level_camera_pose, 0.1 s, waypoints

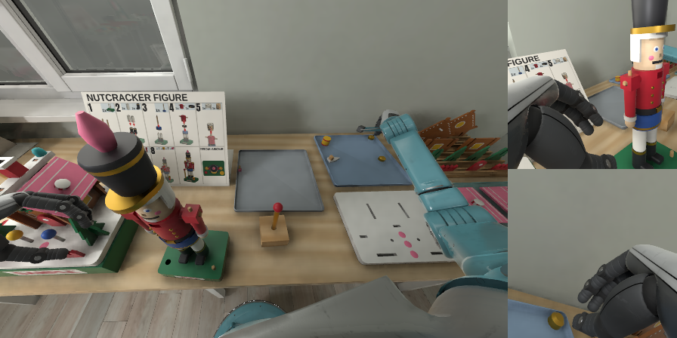R 501 403 573, 27 87 42, 48 -49 73, 12, tips 15 33 125, 24 60 125, 7 60 125. L -301 281 103, 67 74 -7, -38 26 -89, 36, tips 15 -22 124, 24 -72 125, 6 -72 126. Base. Head -16 48. Camera 483, 0 74 67, 100 0 0
R625601393527587542548451573012t500500500i500500500m500500500 L425570276567574493462526411036t500500500i500500500m500500500 B500500500 E500500

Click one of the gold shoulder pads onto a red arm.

R633605405527587542548451573012i501499500 L425570276567574493461526411036 B500499500 E503498
